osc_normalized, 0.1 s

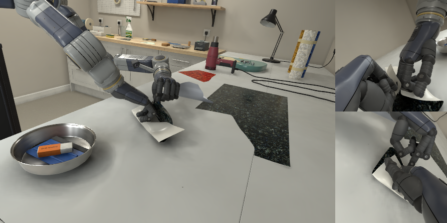R 584 69 -1, 1 1 -100, 54 84 1, 0, tips 65 95 80, 23 70 99, 4 76 105, -13 66 100, -30 60 86. L 628 138 37, 24 -62 -75, -59 52 -62, 0, tips 21 -44 80, 17 -50 125, 6 -43 75, -10 -40 66, -22 -39 60. Camera 897 -363 282, -39 83 -41, 88 46 9

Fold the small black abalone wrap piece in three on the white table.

[0.000, 0.001, 0.000, 0.000, 0.000, 0.000, 1.00, 0.000, 0.000, 0.000, 0.000, 0.000, 0.000, 0.000, 0.000, 0.000, 0.000, 0.000, 0.000, 0.000, 0.000, 0.000, 0.000, 0.001, 0.000, 0.000, 0.000, 0.000, 1.00, 0.000, 0.000, 0.000, 0.008, 0.010, -0.007, 0.000, 0.000, 0.000, 0.000, 0.000, 0.000, 0.000, 0.000, 0.000]
